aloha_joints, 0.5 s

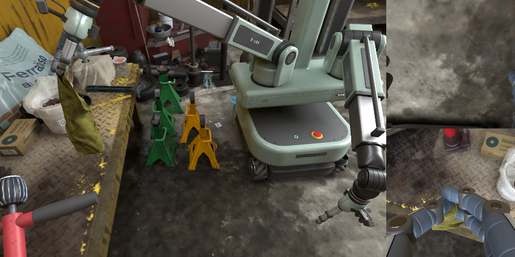R joints 65 119 261 0 -80 98, 371 -845 760, 28 -57 -78, -94 -32 -10, 0, tips 0 -5 146, 12 -1 146, -12 5 148. L joints -20 72 157 0 -72 110, 566 -18 196, 0 0 -100, 0 -100 0, 126, tips 0 75 145, 12 -74 147, -12 -74 147. Torso joints 106. Camera 916 -546 1024, -73 3 -68, 8 100 -4
[-0.349, 1.262, 0.157, 0.000, -1.262, 1.920, 1.00, 0.000, 0.075, 0.145, 0.012, -0.074, 0.147, -0.012, -0.074, 0.147, 1.128, 2.085, 0.261, 0.006, -1.402, 1.719, 0.00, 0.000, -0.005, 0.146, 0.012, -0.001, 0.146, -0.012, 0.005, 0.148, 0.106]

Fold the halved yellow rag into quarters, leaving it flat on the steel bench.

[-0.349, 1.262, 0.157, 0.000, -1.262, 1.920, 1.00, 0.000, 0.075, 0.145, 0.012, -0.074, 0.147, -0.012, -0.074, 0.147, 1.217, 2.102, 0.256, 0.006, -1.501, 1.358, 0.00, 0.000, 0.004, 0.142, 0.012, -0.005, 0.144, -0.012, -0.004, 0.144, 0.106]
